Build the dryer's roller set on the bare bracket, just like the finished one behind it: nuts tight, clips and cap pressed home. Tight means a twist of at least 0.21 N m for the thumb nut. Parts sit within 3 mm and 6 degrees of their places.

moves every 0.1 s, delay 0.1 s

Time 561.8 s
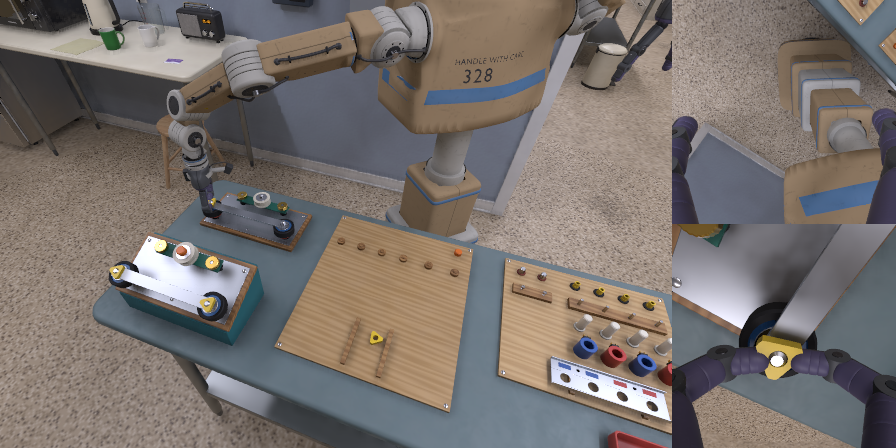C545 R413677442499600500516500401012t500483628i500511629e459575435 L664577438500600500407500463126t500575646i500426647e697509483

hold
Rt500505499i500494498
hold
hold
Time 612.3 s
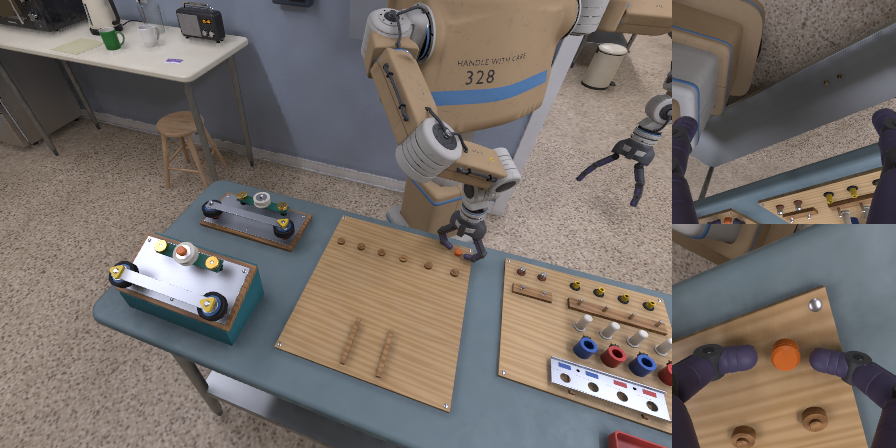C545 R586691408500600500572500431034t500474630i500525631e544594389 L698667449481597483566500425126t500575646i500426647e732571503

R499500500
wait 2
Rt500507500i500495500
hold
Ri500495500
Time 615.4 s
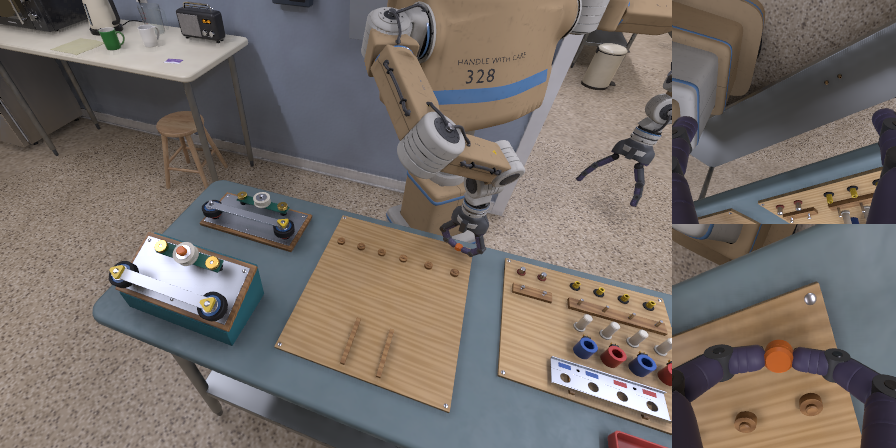C545 R586686408500600500572500431015t500480630i500512630e544590388 L698667449481597483566500425126t500575646i500426647e732570502

hold
R497496500
R496492500
R494489499
R492487499
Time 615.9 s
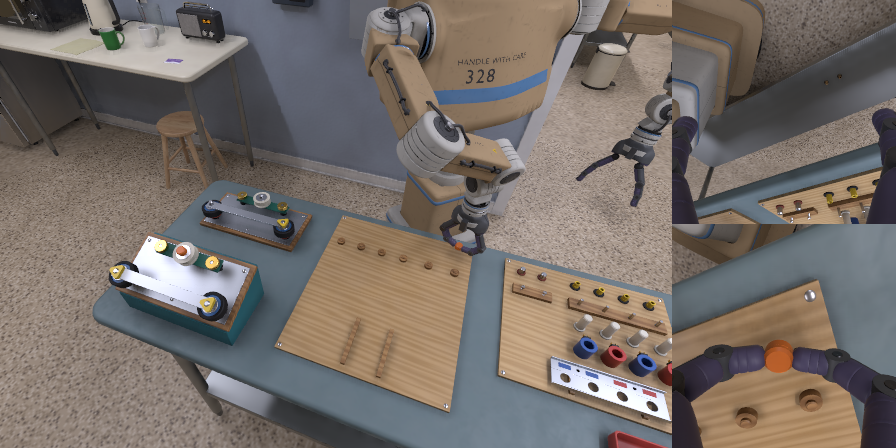C545 R585684408500600500572500431015t500480630i500512630e542588387 L698667449481597483566500425126t500575646i500426647e732570502

R488487498
R483487497
R478486497
R473486497500500501500
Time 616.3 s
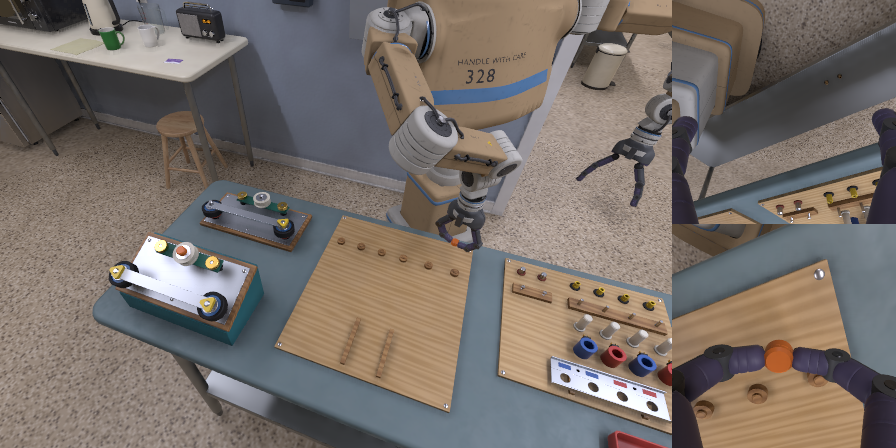C545 R578678406500600500572500431015t500480630i500512630e535584385 L698667449481597483566500425126t500575646i500426647e732570502

R468488497
R464489496
R462490499e463488500
R460490501
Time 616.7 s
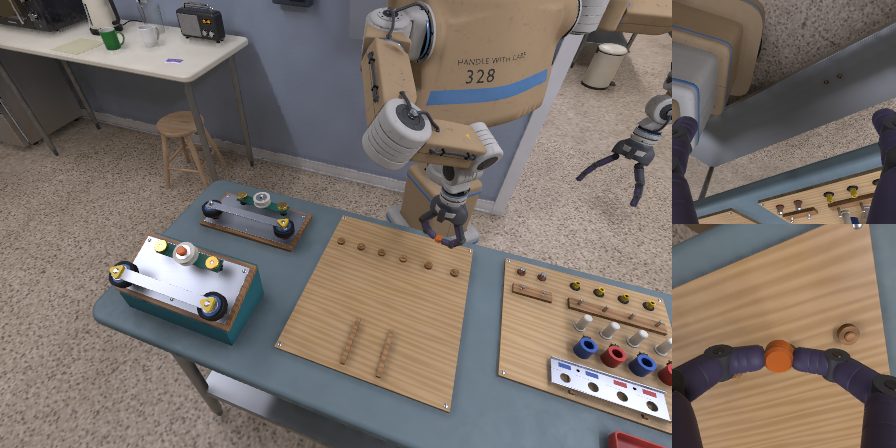C545 R565674405500600500572500431015t500480630i500512630e521580384 L698667449481597483566500425126t500575646i500426647e732570502

R459491502
R459492504
R458492506
R458493507
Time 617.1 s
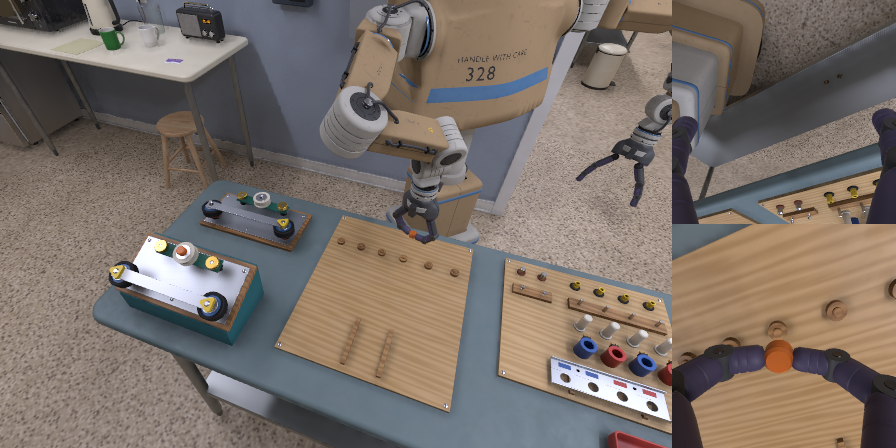C545 R545670407500600500572500431015t500480630i500512630e501577388 L698667449481597483566500425126t500575646i500426647e732570502

R459494507
R461496507
R462496507
R460496508
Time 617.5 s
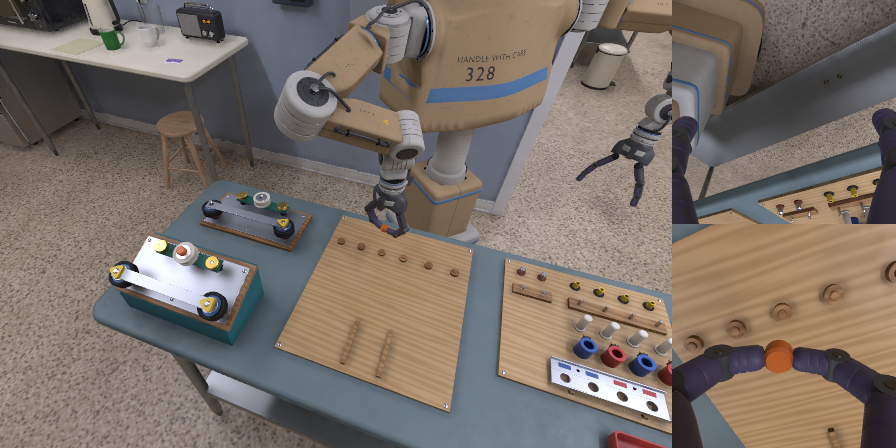C545 R528668409500600500572500431015t500480630i500512630e481574400 L698667449481597483566500425126t500575646i500426647e732570502

R460497509
R459497509
R459497510
R460497511e471496554
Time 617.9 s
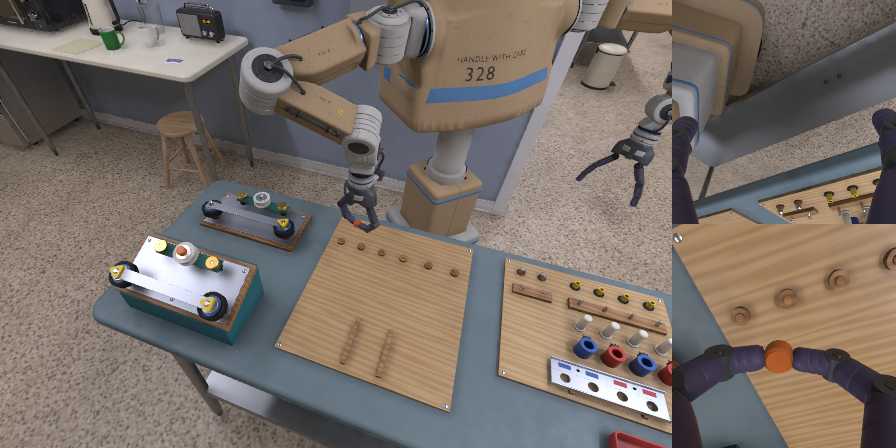C545 R510667413500600500572500431015t500480630i500512630e464570421 L698667449481597483566500425126t500575646i500426647e732570502

R461497512
R462497513
R461497514
R461498516e493495553
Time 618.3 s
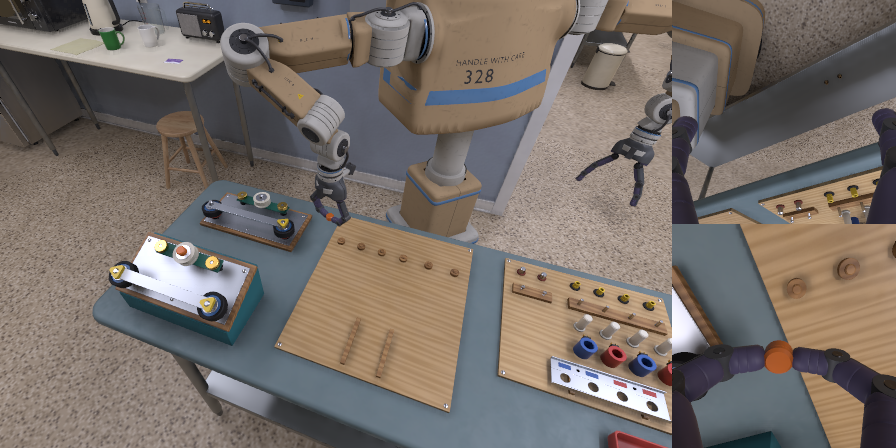C545 R493666419500600500572500431014t500480630i500512630e456568445 L698667449481597483566500425126t500575646i500426647e732570502

R462498518 Le500499499
R464499518e501494543
R464500519 Le500503501
R464500519e505491533
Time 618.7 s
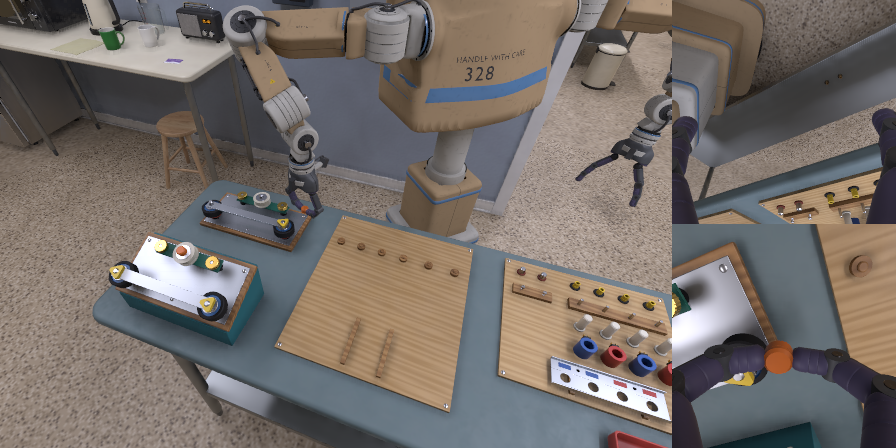C545 R477666426500600500572500431014t500480630i500512630e456567466 L698666448481597483566500425126t500575646i500426647e732569502

R466500523
R468499526
R471501526
R473502526
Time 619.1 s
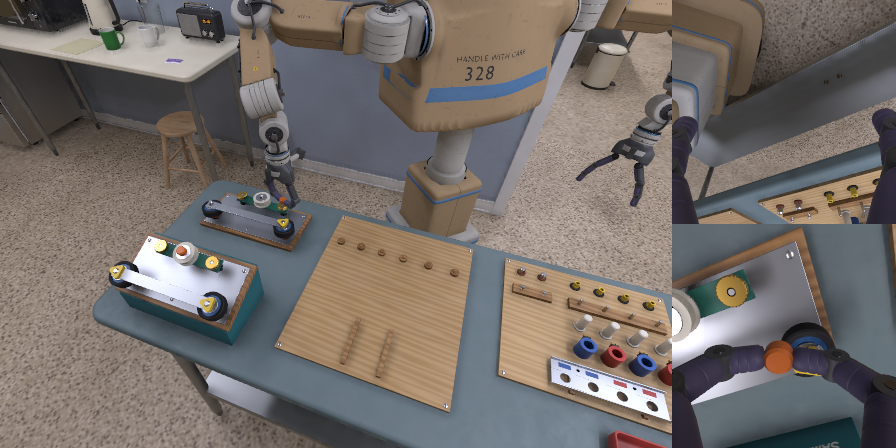C545 R464667436500600500572500431014t500480630i500512630e459563478 L698667449481597483566500425126t500575646i500426647e732570502

R476502525e507490515
R480502522e504485506 Le500501500
R483501519e502485502
R484502518
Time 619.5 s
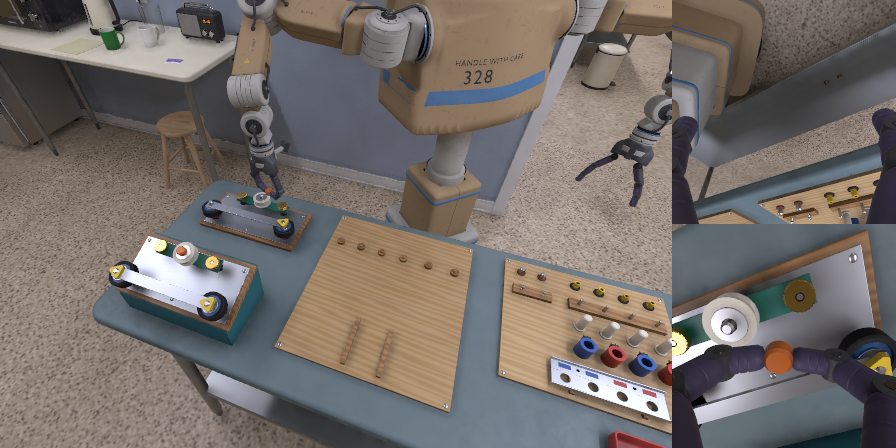C545 R454668446500600500572500431014t500480630i500511630e461557482 L698666449481597483566500425126t500575646i500426647e732570502

R487504513
R490503510
R492502509
R495502506
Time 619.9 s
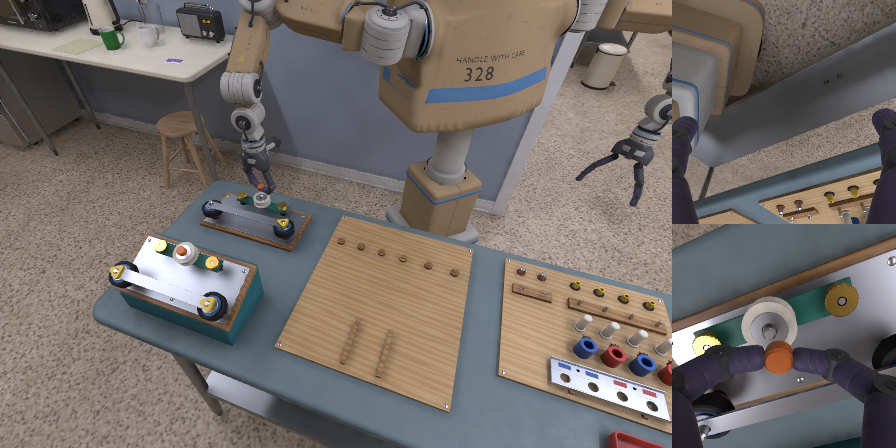C545 R448670452500600500572500431014t500480630i500511630e462557484 L698667449481597483566500425126t500575646i500426647e732570502

R498500503
hold
hold
hold
hold
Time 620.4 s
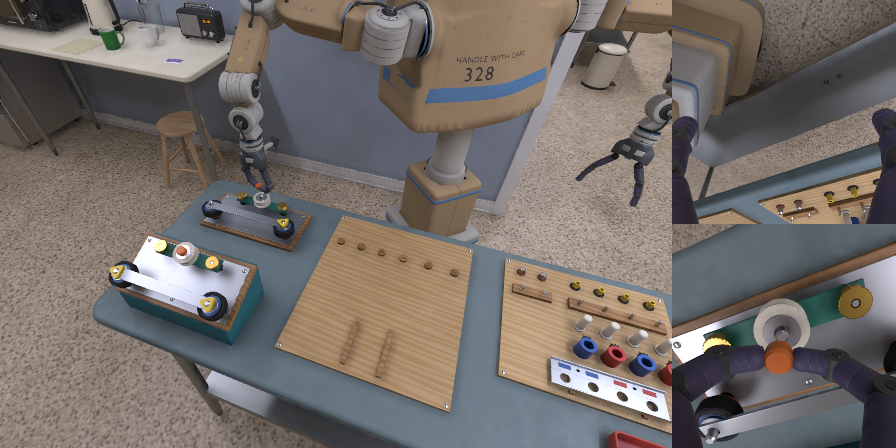C545 R448670452499600500572501431014t500480630i500511630e462558484 L698667449481597483566500425126t500575646i500426647e732570502

hold
R502499501
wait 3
R500501500
R500503500
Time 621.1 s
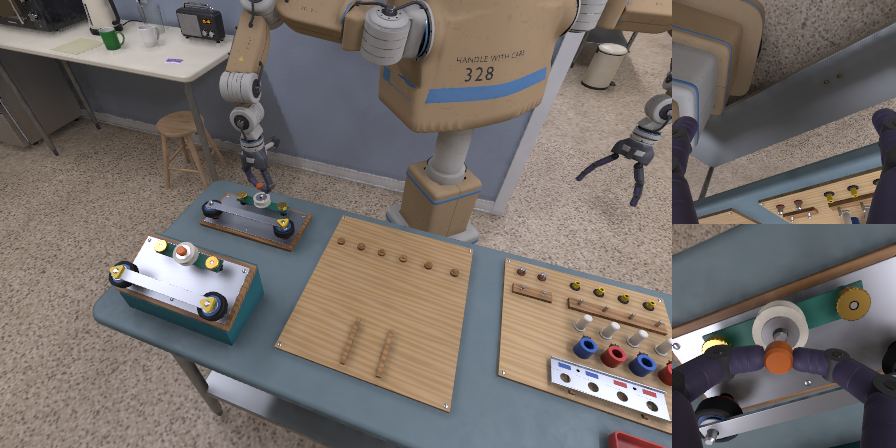C545 R448670452499600500572500431014t500480630i500511630e462558484 L698667449481597483566500425126t500575646i500426647e732570502

R500504501
R501505501
R501505500
R500504500
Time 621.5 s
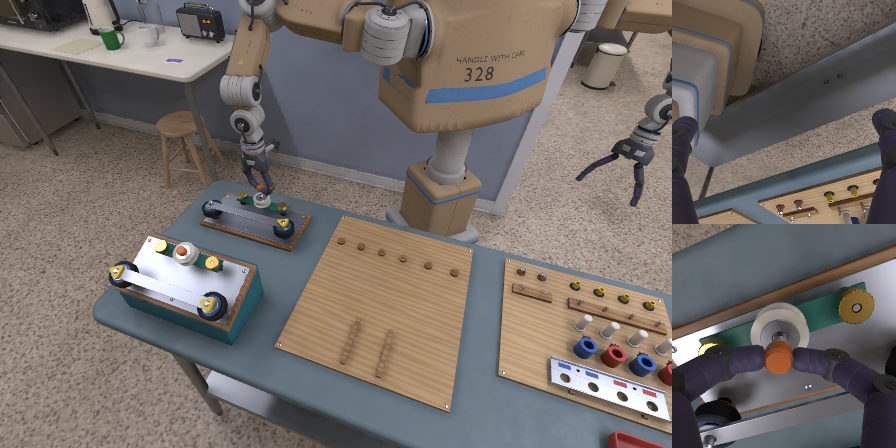C545 R448673452500600500572500431014t500480630i500511630e461560484 L698667449481597483566500425126t500575646i500426647e732570502

R500504501
R500504500t500504498i500495499
R500504500
R500503501
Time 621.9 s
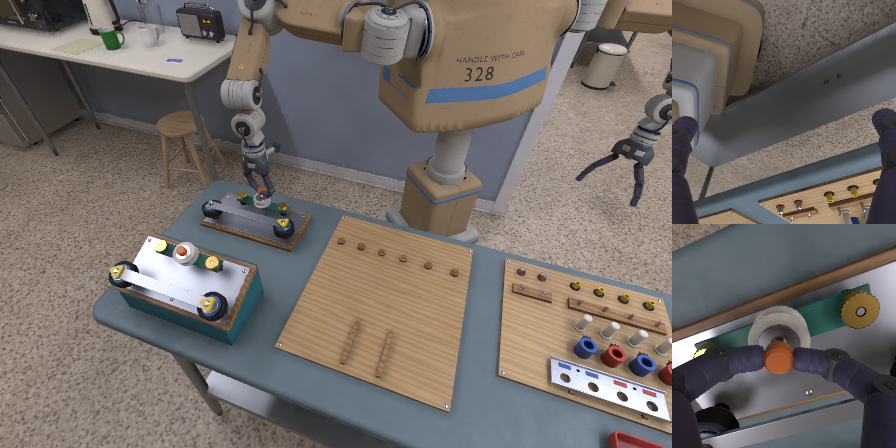C545 R448675452499600500572500431014t500481630i500512631e461561483 L698667449481597483566500425126t500575646i500426647e732570502

R500502501
R500502501i500494497
R500502501
R501502500
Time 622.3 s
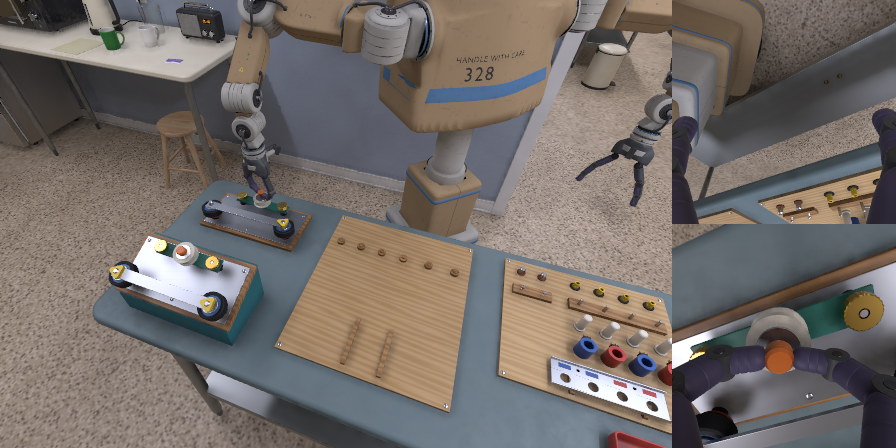C545 R448676452499600500572501431014t500481630i500512631e461562483 L698667449481597483566500425126t500575646i500426647e732570502

R501501500
R500501501
R500501501
R500501501
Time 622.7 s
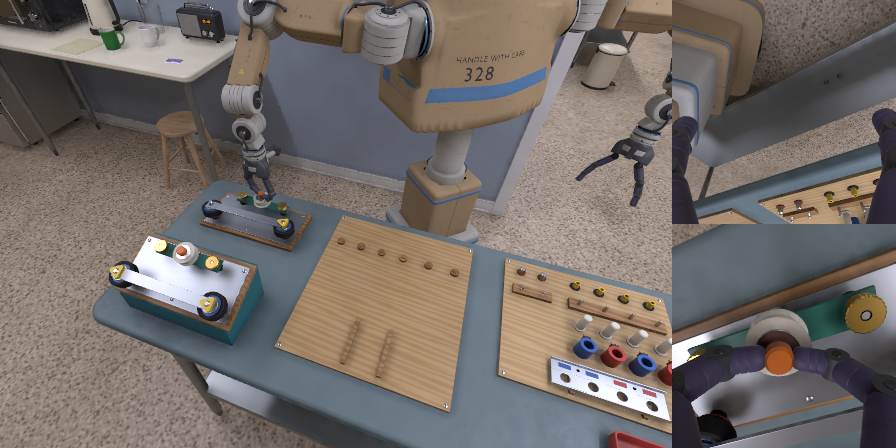C545 R448677452499600500572500431014t500481629i500512631e461563483 L698667449481597483566500425126t500575646i500426647e732570502

hold
R500500500
R500500500
R500501501
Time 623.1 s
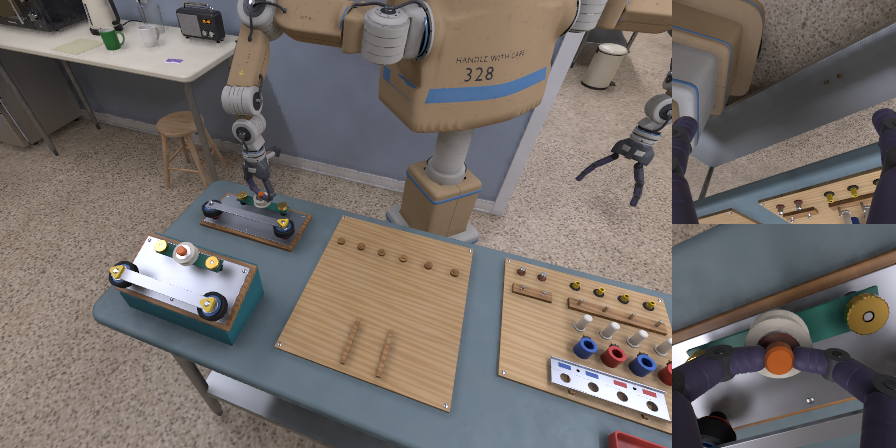C545 R448678452499600500572500431014t500481629i500512631e461564482 L698667449481597483566500425126t500575646i500426647e732570502

hold
R500501500
R500502500
R500502501
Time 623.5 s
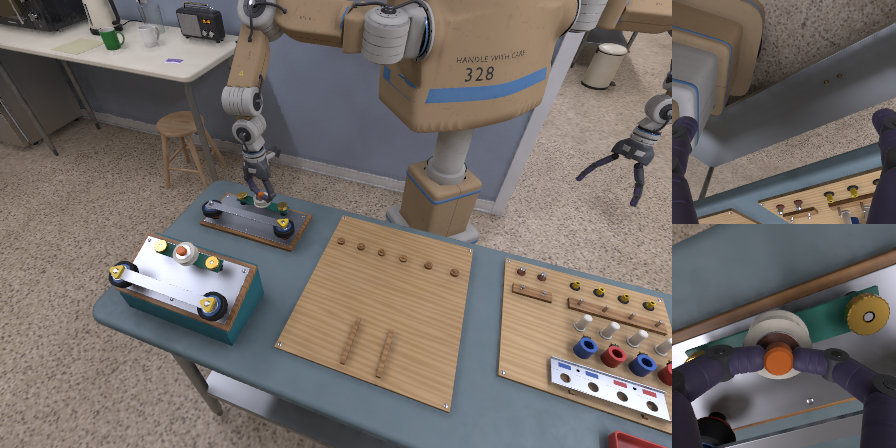C545 R448678452500600500572500431013t500481629i500510630e460564482 L698667449481597483566500425126t500575646i500426647e732570502

Rt500503500i500495499
Ri500496499
Rt500503500
hold
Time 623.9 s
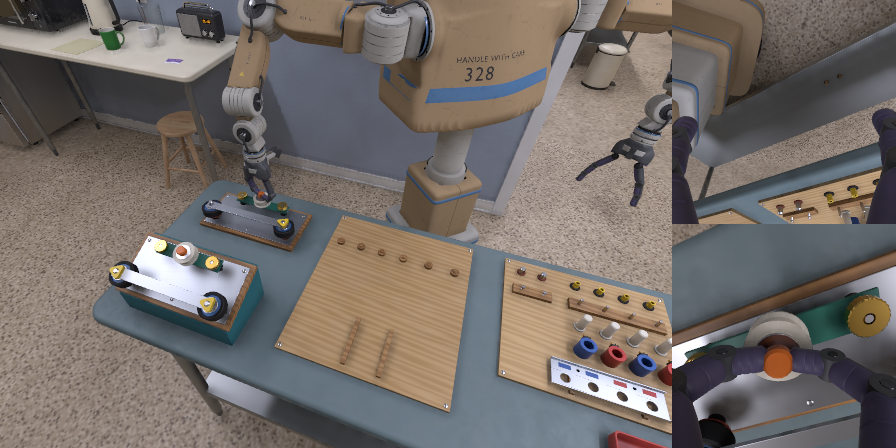C545 R448678452499600500572501431009t500483629i500509629e461564482 L698667449481597483566500425126t500575646i500426647e732570502

Ri500497499
Rt500501500i500502500
R499499500t500497501i500506501
Rt500489502i500514501
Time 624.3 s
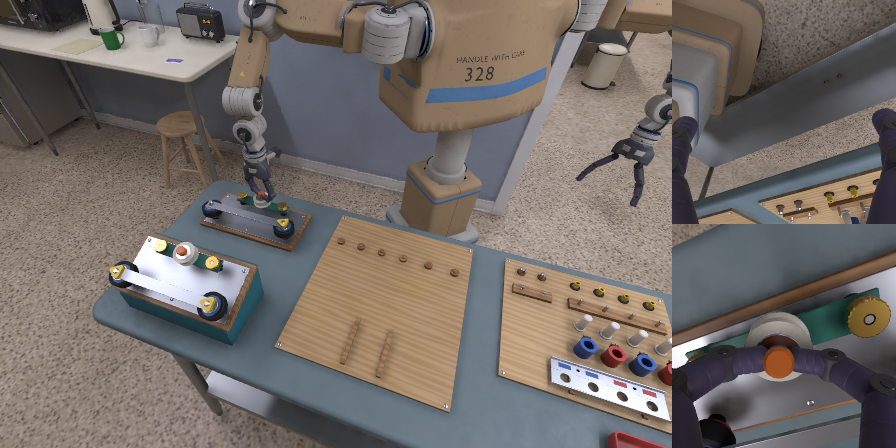C545 R448678452499600500572501431011t500483629i500511630e461564482 L698667449481597483566500425126t500575646i500426647e732570502

R500499500t500489502i500513501
Rt500489502i500513500
R500499501t500493502i500506500
Rt500495502i500501500
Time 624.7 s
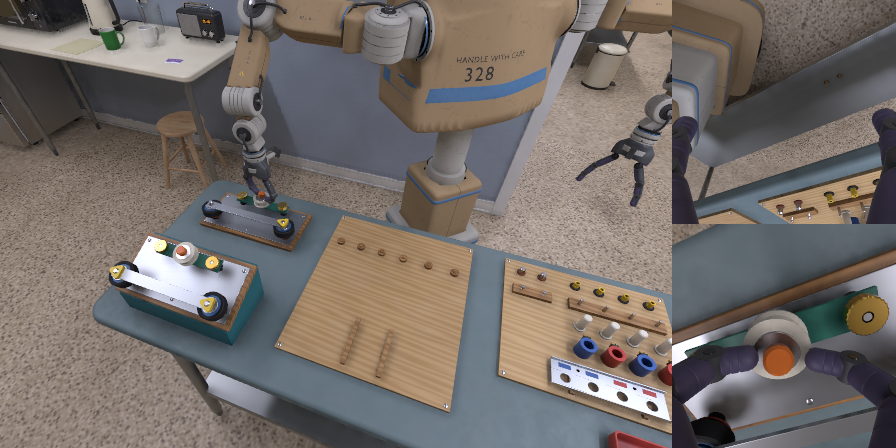C545 R448678452499600500572501431036t500472630i500525630e461564482 L698667449481597483566500425126t500575646i500426647e732570502

Rt500504499
Rt500506499
Ri500499500
hold
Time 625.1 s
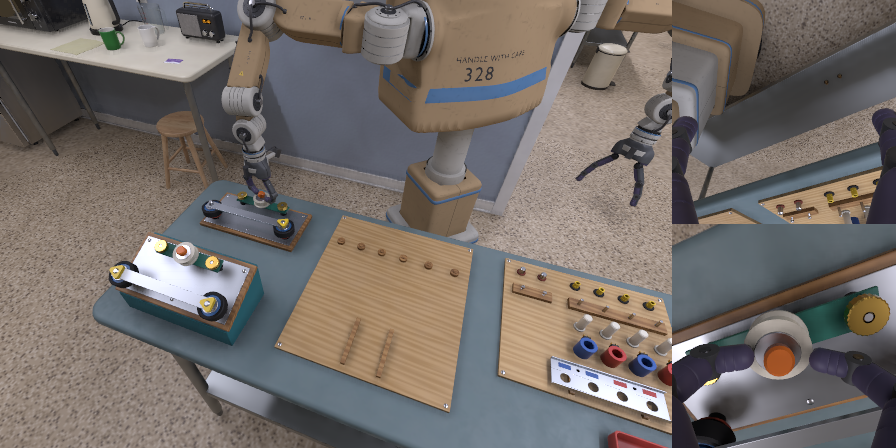C545 R448678452499600500572501431034t500474630i500525630e461564482 L698667449481597483566500425126t500575646i500426647e732570502

hold
R500497500
R500494500
R500490501
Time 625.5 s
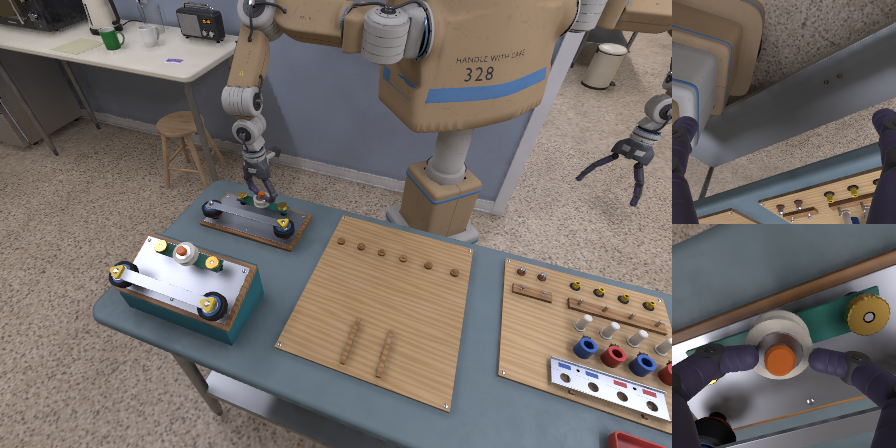C545 R448677452499600500572501431032t500475630i500524630e461563482 L698667449481597483566500425126t500575646i500426647e732570502

R500487501
R500487501
R499489500
R498492500
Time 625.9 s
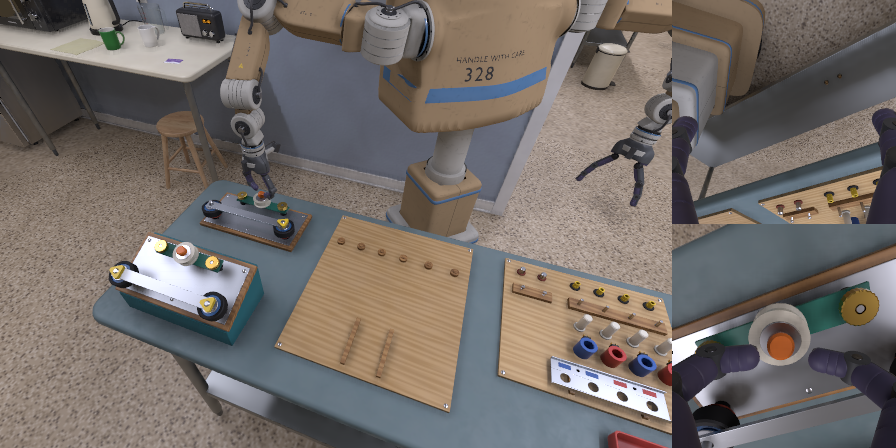C545 R448673452499600500572501431032t500475630i500524630e461559483 L698667449481597483566500425126t500575646i500426647e732570502

R497495500
hold
hold
hold
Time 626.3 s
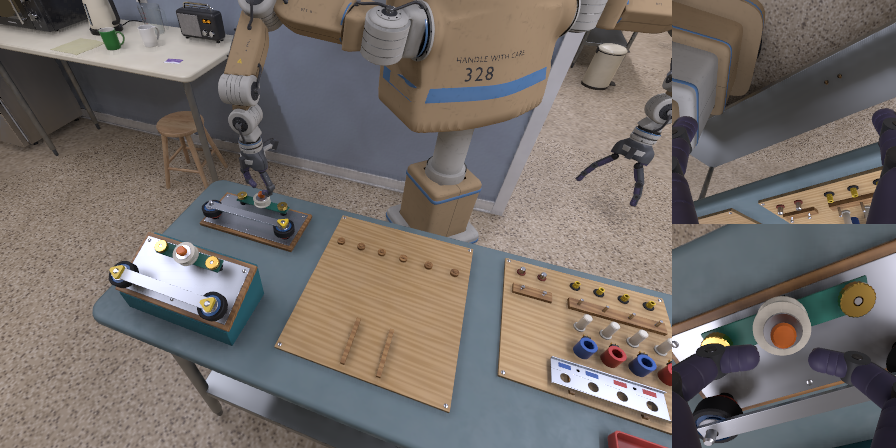C545 R447671452499600500572501431032t500475630i500524630e461558483 L698667449481597483566500425126t500575646i500426647e732570502

Rt500503500i500495500
hold
Rt500503500i500495500
Rt500503500i500495500
Rt500503500i500495500
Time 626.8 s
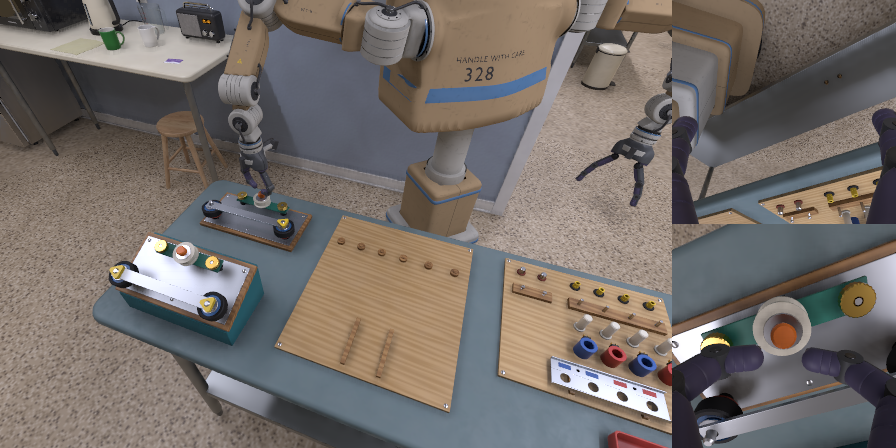C545 R447671452499600500572501431023t500479630i500519630e461558483 L698667449481597483566500425126t500575646i500426647e732570502

Rt500503500i500495500
Rt500503500i500495500
Rt500504500i500495500
Rt500504500i500495500
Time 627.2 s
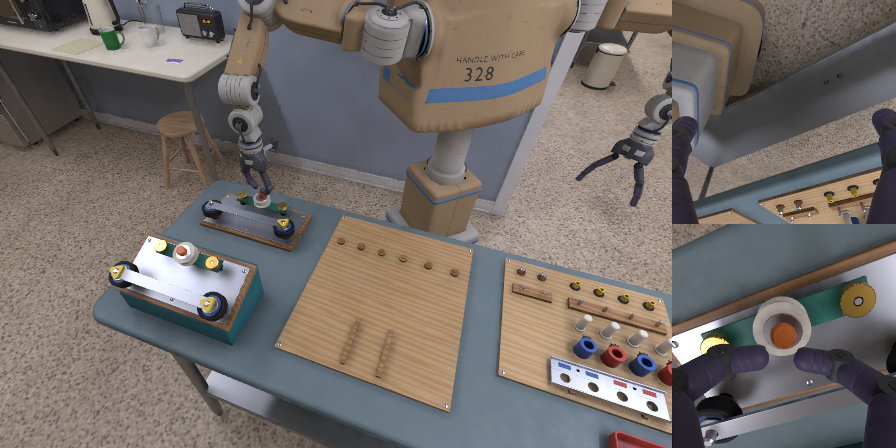C545 R447671452499600500572500431013t500483630i500513630e461558483 L698667449481597483566500425126t500575646i500426647e732570502

Rt500504500i500495500
Rt500504500i500495500
Rt500504500i500495500
Rt500504500i500495500
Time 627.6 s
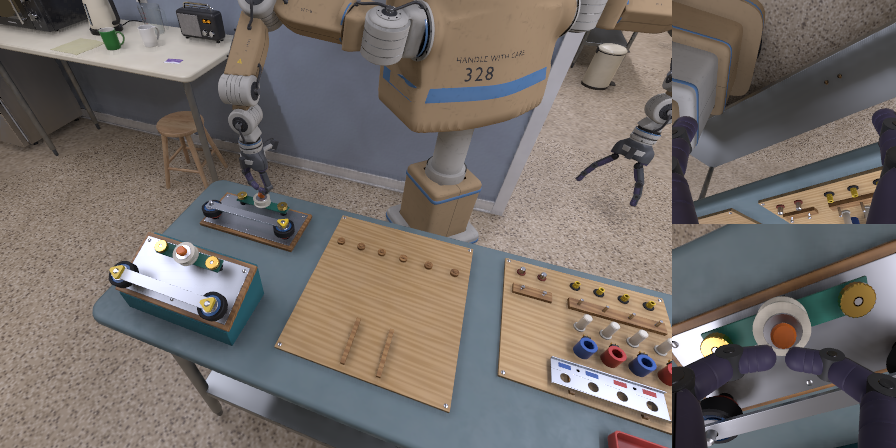C545 R447671452499600500572501431001t500488631i500506631e461558483 L698667449481597483566500425126t500575646i500426647e732570502

Rt500504500i500497500
Rt500505500
Rt500505500
Rt500501499i500497499
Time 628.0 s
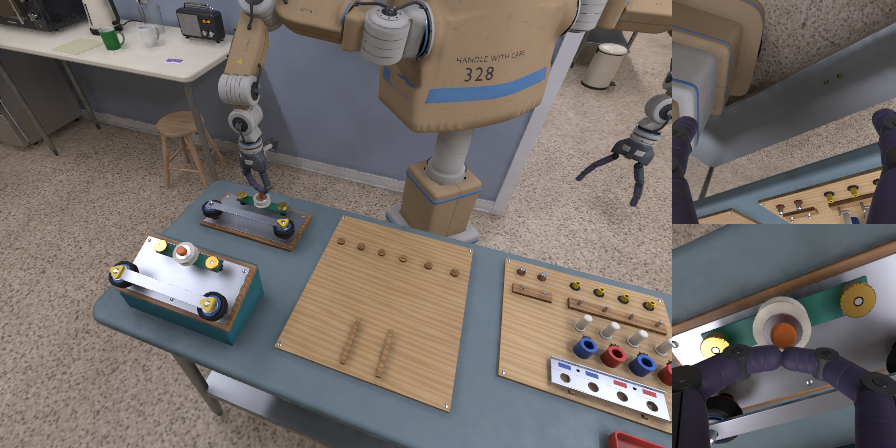C545 R447671452499600500572501431000t500492631i500505631e461558483 L698667449481597483566500425126t500575646i500426647e732570502

Rt500503497i500494496
Ri500493496
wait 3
R500500501
R501503501
R501503500
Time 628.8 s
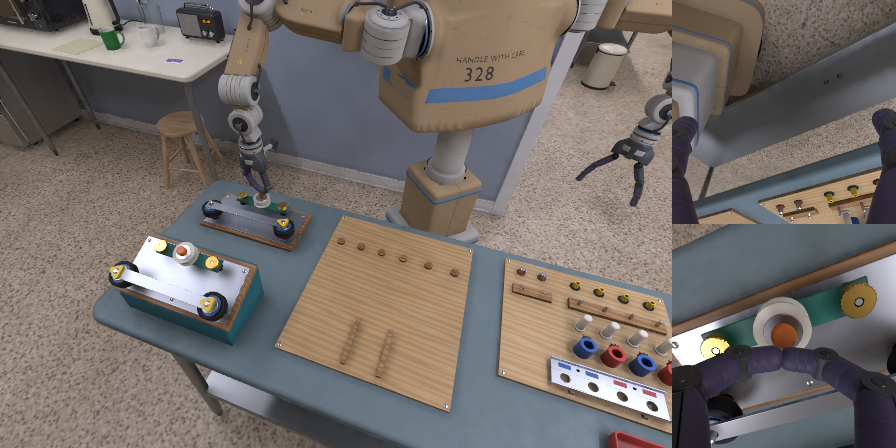C545 R447672452500600500572501431000t500492630i500504630e461559483 L698667449481597483566500425126t500575646i500426647e732570502

R500502500
hold
R501500501
R501500501
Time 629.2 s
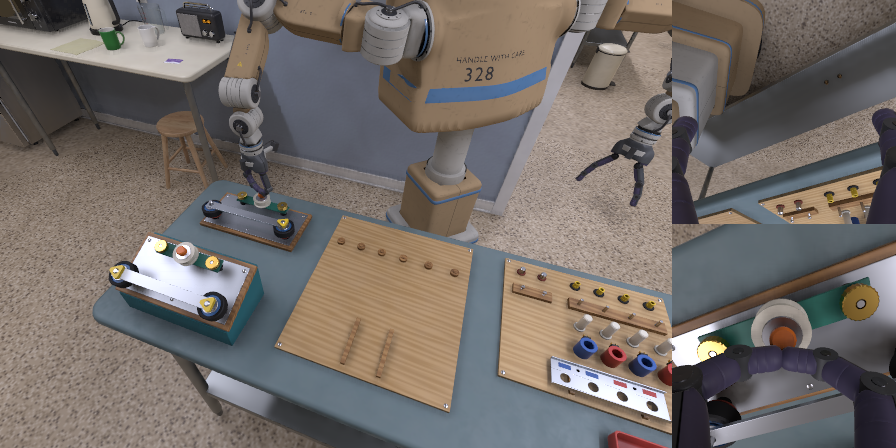C545 R447673452499600500572500431000t500492630i500504630e461559483 L698667449481597483566500425126t500575646i500426647e732570502

R500501501
R500501501
hold
R500500501
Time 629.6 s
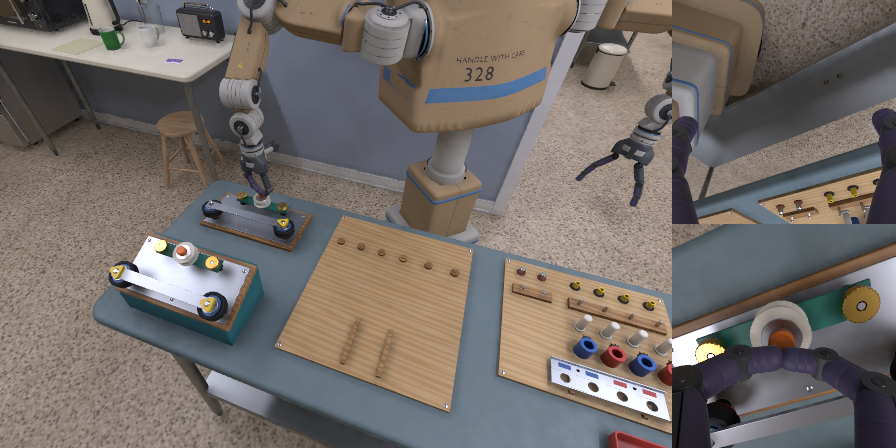C545 R448674452499600500572500431000t500492630i500504630e461560483 L698667449481597483566500425126t500575646i500426647e732570502

R500501501
R500501501
R500501501
hold
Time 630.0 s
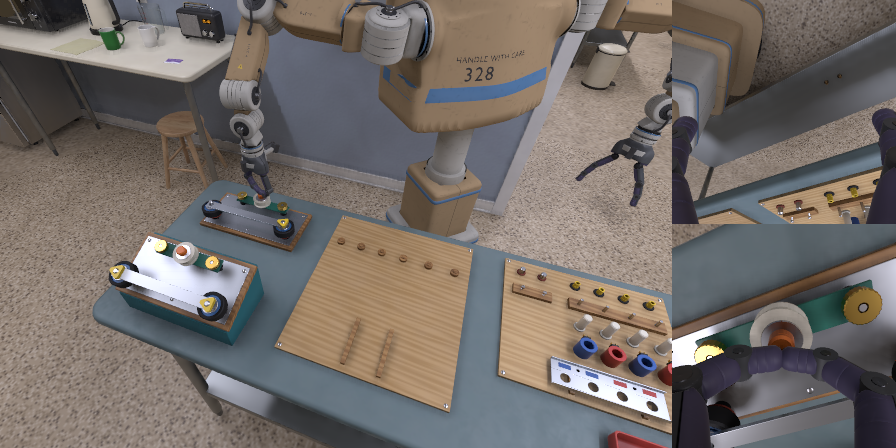C545 R448675452499600500572500431000t500492630i500504630e461560483 L698667449481597483566500425126t500575646i500426647e732570502

R500500501
R500500501
R500500500
R500501500
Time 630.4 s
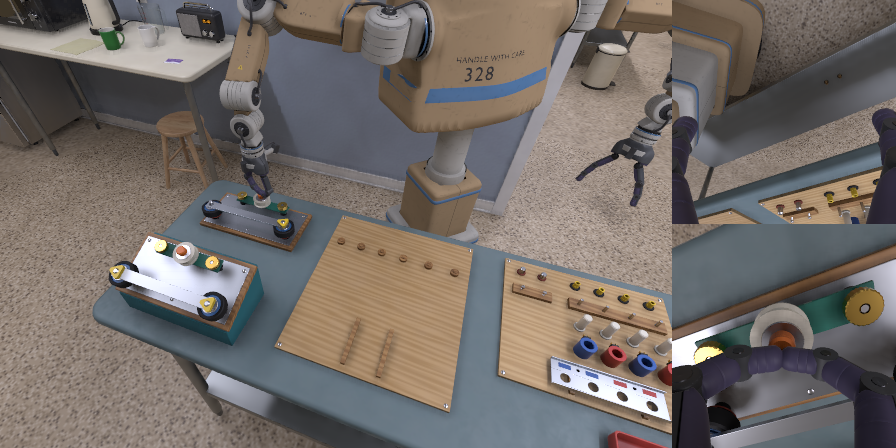C545 R448675452499600500572501431000t500492630i500504630e461561482 L698667449481597483566500425126t500575646i500426647e732570502

R500502500
R500502500
R500503500
hold
R499499500
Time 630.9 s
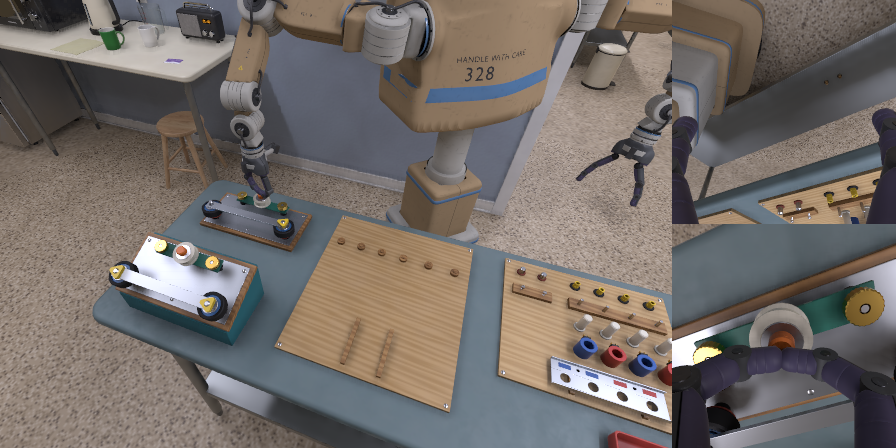C545 R448675452499600500572501431000t500492629i500504630e461561482 L698667449481597483566500425126t500575646i500426647e732570502

hold
hold
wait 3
R500496501t500502499i500496498
R500491501t500496501i500504500
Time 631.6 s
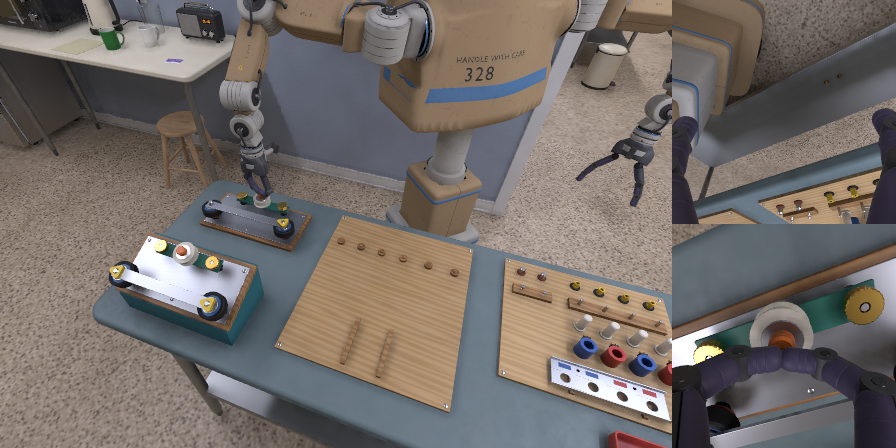C545 R447674452499600500572501431000t500492630i500504630e461560482 L698667449481597483566500425126t500575646i500426647e732570502

R500486500t500487502i500516501
R500482500t500482501i500522500
R500480500t500485501
R500482500i500511500
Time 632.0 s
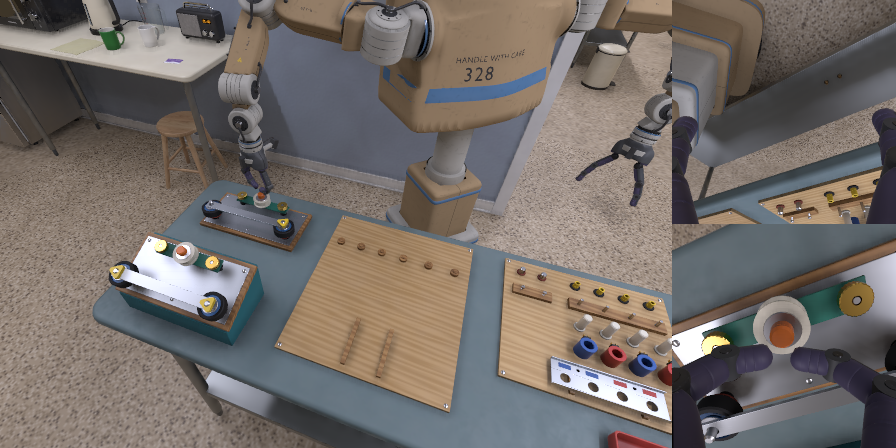C545 R447668452499600500572501431026t500477631i500520631e462555484 L698667449481597483566500425126t500575646i500426647e732570502

R500489500e501489498
hold
Rt500500499
Rt500500498
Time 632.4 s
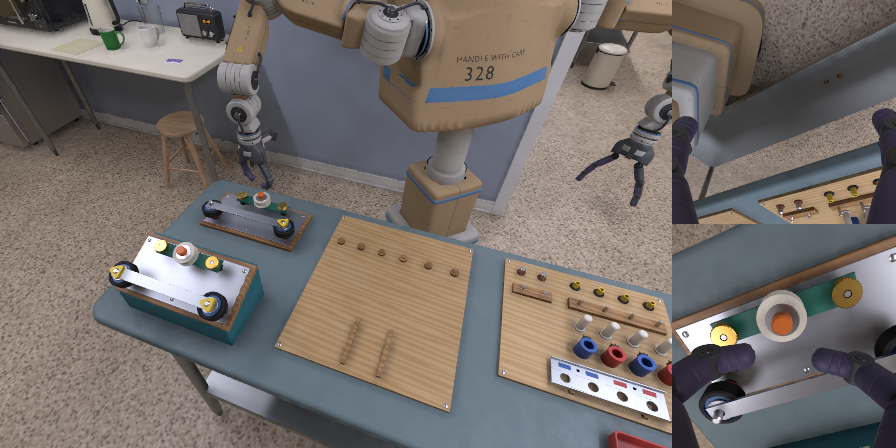C545 R447665452499600500572501431038t500472632i500527631e462552483 L698667449481597483566500425126t500575646i500426647e732570502

R500498501
R503492500e501490497
R507486497e502481492
R513482493e503475487
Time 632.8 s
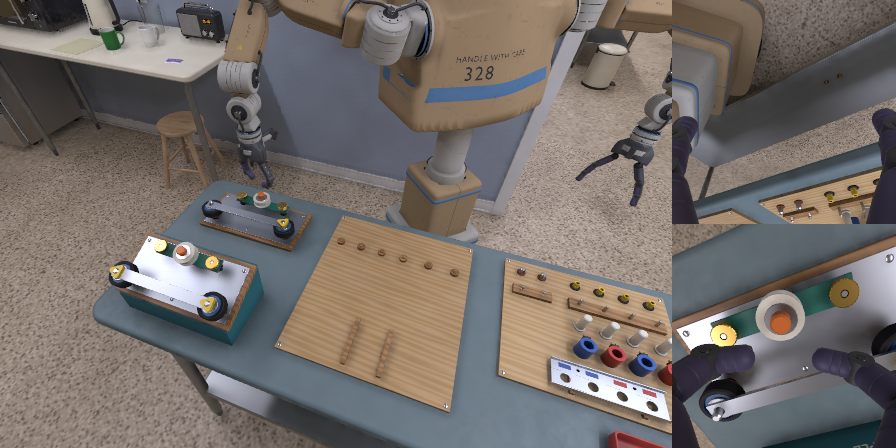C545 R449661450499600500572501431038t500472630i500527631e463548481 L698667449481597483566500425126t500575646i500426647e732570502

R519480490e504472484
R525483485e502477482
R528488481
R530492477
